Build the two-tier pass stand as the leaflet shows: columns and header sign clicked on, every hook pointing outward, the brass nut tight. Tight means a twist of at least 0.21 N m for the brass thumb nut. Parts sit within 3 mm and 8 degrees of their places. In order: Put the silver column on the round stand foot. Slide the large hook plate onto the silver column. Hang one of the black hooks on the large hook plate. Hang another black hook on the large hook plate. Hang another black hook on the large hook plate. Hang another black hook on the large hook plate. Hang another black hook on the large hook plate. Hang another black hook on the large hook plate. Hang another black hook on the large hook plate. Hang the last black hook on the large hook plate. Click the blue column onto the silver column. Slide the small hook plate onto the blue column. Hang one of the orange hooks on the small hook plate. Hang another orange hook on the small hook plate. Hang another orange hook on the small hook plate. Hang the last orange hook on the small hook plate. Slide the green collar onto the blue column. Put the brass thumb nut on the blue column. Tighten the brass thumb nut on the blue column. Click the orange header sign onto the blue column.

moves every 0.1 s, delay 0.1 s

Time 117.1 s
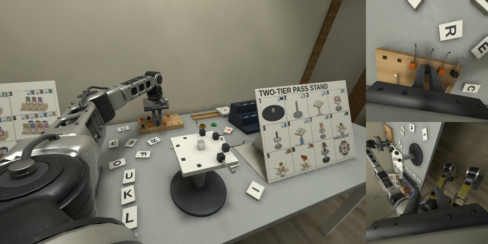C530 R564538252441571539559571461036e604514160 L466589405500600500405500469013e438539339 E548529

L525470492501500496500
Re500500501 L537471487501501495500e504491502
L545473482500501494500
L547473478500501493500
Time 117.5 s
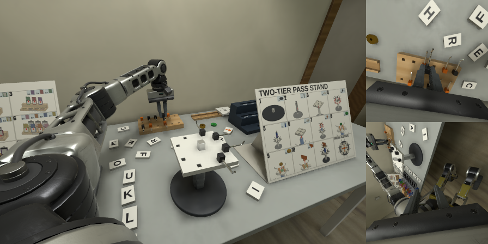C530 R564538252441571539559571461036e604514160 L476576402505600502405506469013e439536340 E548529

L546474474500501492500
L544474470499501493500
L541474466499501494500
L538474463499502495500
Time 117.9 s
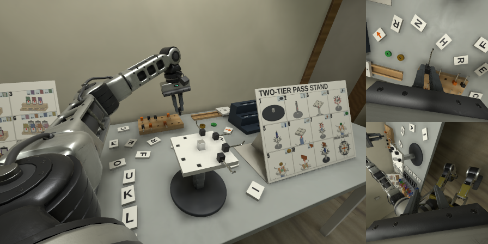C530 R564538252441571539559571461036e604514160 L496565391515599502406515470013e441535340 E548529

L534475459498502496500e504493500
L531477456497502497500
L526478452497502498500
L521480449497502499500
